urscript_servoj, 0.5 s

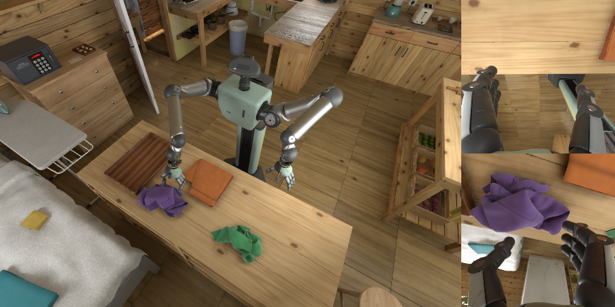R joints 117 6 -128 75 -54 17 49, 697 -50 189, 32 3 -95, -38 92 -10, 80, tips 0 -50 145, 23 48 146, 0 48 146, -23 48 146. L joints 11 136 -12 130 -59 35 -140, 341 445 275, 0 0 -100, 0 -100 0, 126, tips 0 76 145, 23 -74 147, 0 -74 147, -23 -74 147. Torso joints 730. Base. Camera 1009 566 1312, -50 -34 -80, -58 81 2
servoj([2.0345, 0.1045, -2.2305, 1.3082, -0.9453, 0.2956, 0.8474]) # right
rq_move(94) # right
set_thumb([0.000, -0.050, 0.145]) # right
set_index([0.023, 0.048, 0.146]) # right
set_middle([0.000, 0.048, 0.146]) # right
set_ring([-0.023, 0.048, 0.146]) # right
servoj([0.1924, 2.3772, -0.2132, 2.2627, -1.0324, 0.6093, -2.4470]) # left
rq_move(0) # left
set_thumb([0.000, 0.076, 0.145]) # left
set_index([0.023, -0.074, 0.147]) # left
set_middle([0.000, -0.074, 0.147]) # left
set_ring([-0.023, -0.074, 0.147]) # left
set_torso([0.730])
set_base([0.000, 0.000, 0.0000])

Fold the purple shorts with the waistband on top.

servoj([2.0042, 0.1149, -2.2122, 1.2827, -0.9498, 0.2566, 0.8078]) # right
rq_move(93) # right
set_thumb([0.000, -0.049, 0.145]) # right
servoj([0.1928, 2.3785, -0.2127, 2.2618, -1.0332, 0.6121, -2.4480]) # left
set_torso([0.729])
